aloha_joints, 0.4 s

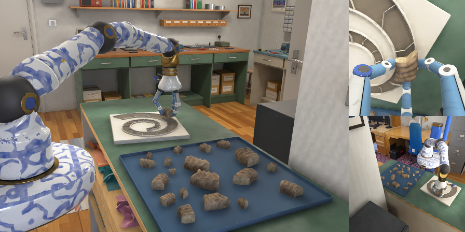R joints -43 64 -26 46 25 74 39, 580 365 56, 0 0 -100, 96 -27 0, 42, tips 0 -31 146, 26 15 146, -22 12 146. Torso joints 530. Base. Camera 104 -746 441, 39 87 -32, 91 -40 2
[-0.745, 1.112, -0.457, 0.799, 0.442, 1.300, 0.684, 0.29, 0.000, -0.031, 0.146, 0.026, 0.015, 0.146, -0.022, 0.012, 0.146, 0.530, 0.000, 0.000, 0.000]

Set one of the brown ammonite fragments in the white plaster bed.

[-0.750, 1.113, -0.458, 0.813, 0.445, 1.284, 0.684, 0.19, 0.000, -0.021, 0.143, 0.016, 0.004, 0.141, -0.018, 0.010, 0.145, 0.530, 0.000, 0.000, 0.000]
